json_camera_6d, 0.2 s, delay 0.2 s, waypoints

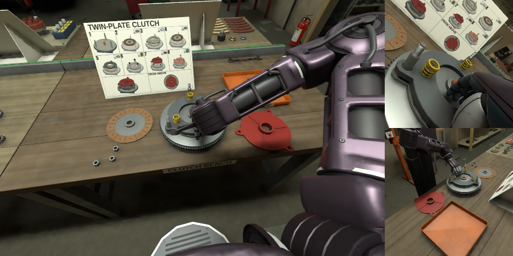R 10 -2 524, 0 56 83, -14 -82 55, 63, tips 12 1 105, 18 77 106, 3 77 105, -11 78 102, -23 77 90. Base. Head -13 52. Camera 1343, 0 -62 -79
{"arm": {"position": [0.010, -0.002, 0.524], "rotation": [-0.990, 0.116, -0.084, -0.144, -0.821, 0.552], "gripper": 0.063, "thumb": [0.012, 0.001, 0.105], "index": [0.018, 0.077, 0.106], "middle": [0.003, 0.077, 0.105], "ring": [-0.011, 0.078, 0.102], "little": [-0.023, 0.077, 0.090]}, "base": [0.000, 0.000, 0.000], "head": [-0.231, 0.907]}

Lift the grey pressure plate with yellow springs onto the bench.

{"arm": {"position": [0.010, 0.001, 0.530], "rotation": [-0.990, 0.116, -0.084, -0.144, -0.821, 0.552], "gripper": 0.064, "thumb": [0.012, 0.001, 0.105], "index": [0.018, 0.077, 0.106], "middle": [0.003, 0.077, 0.105], "ring": [-0.011, 0.078, 0.102], "little": [-0.023, 0.077, 0.090]}, "base": [0.000, 0.000, 0.000], "head": [-0.231, 0.907]}
